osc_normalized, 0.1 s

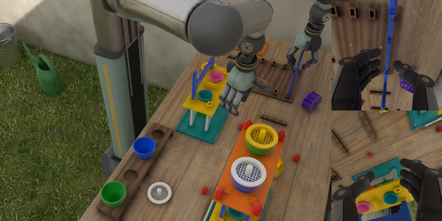R 405 -134 200, 0 -1 -100, -35 -94 1, 49, tips 0 -33 144, 23 34 146, 0 34 146, -23 34 146. L 544 272 111, -5 0 -100, 100 -1 -5, 24, tips 0 22 145, 23 -20 146, 0 -20 146, -23 -20 146. Base. Camera 530 -895 943, -31 62 -72, 90 44 -1

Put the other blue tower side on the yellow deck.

[0.135, -0.009, 0.017, 0.000, 0.000, 0.000, 0.17, 0.000, 0.000, 0.000, 0.000, 0.000, 0.000, 0.000, 0.000, 0.000, 0.000, 0.000, 0.000, 0.000, 0.000, 0.000, 0.000, 0.000, 0.000, 0.62, 0.000, 0.000, 0.000, 0.000, 0.000, 0.000, 0.000, 0.000, 0.000, 0.000, 0.000, 0.000, 0.000, 0.000, 0.000]
